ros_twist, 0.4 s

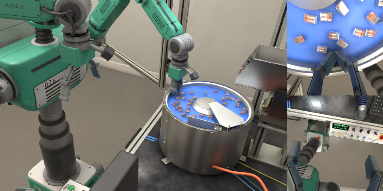R 413 -233 237, 0 0 -100, 0 -100 0, 116. L 521 211 9, 1 0 -100, -11 -99 0, 0. Base. Camera 859 -728 651, -38 74 -56, 88 48 4

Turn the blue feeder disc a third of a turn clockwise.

right_twist: {linear: {x: 0.000, y: 0.000, z: 0.000}, angular: {x: 0.00, y: 0.00, z: 0.00}}
right_gripper: {position: 0.116}
left_twist: {linear: {x: 0.001, y: 0.005, z: 0.002}, angular: {x: -0.01, y: -0.01, z: -0.04}}
left_gripper: {position: 0.000}
cmd_vel: {linear: {x: 0.000, y: 0.000}, angular: {z: 0.000}}
